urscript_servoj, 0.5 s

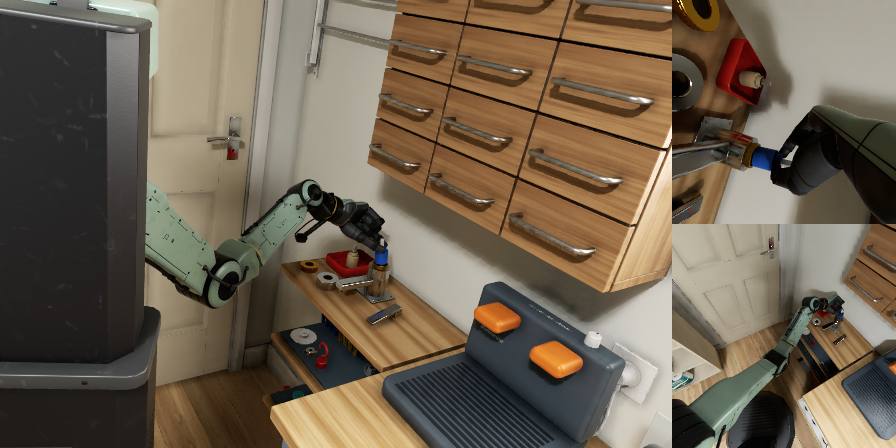R joints 38 38 72 -40 -54 -31, 604 -601 145, -34 -81 -48, 92 -39 0, 9, tips 20 36 148, 21 74 150, 9 54 77, -13 52 68. Torso joints 553. Base. Camera -593 -187 701, 90 -21 -38, -16 -97 16
servoj([0.6604, 0.6629, 1.2612, -0.6933, -0.9482, -0.5446])
rq_move(235)
set_thumb([0.020, 0.036, 0.148])
set_index([0.021, 0.074, 0.150])
set_middle([0.009, 0.054, 0.077])
set_ring([-0.013, 0.052, 0.068])
set_torso([0.553])
set_base([0.000, 0.000, 0.0000])

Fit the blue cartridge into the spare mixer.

servoj([0.6799, 0.6727, 1.2649, -0.6099, -0.9749, -0.5585])
rq_move(255)
set_thumb([0.020, 0.043, 0.146])
set_index([0.022, 0.067, 0.148])
